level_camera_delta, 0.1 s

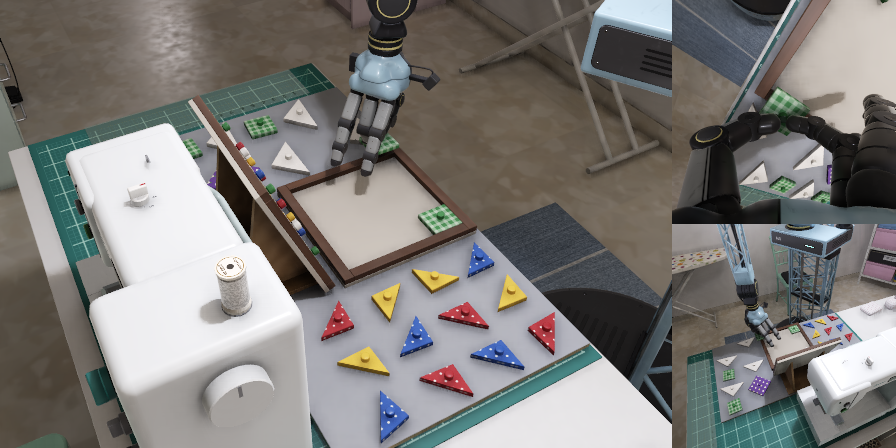R 67 784 1059, -4 100 -7, -48 -8 -87, 6, tips 0 -17 158, 30 108 170, 0 12 160, -30 108 170. Camera 863, -1 69 72, 100 2 0

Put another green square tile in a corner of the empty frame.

R515504474500500499494t500502499i500500499m500496498r500500499
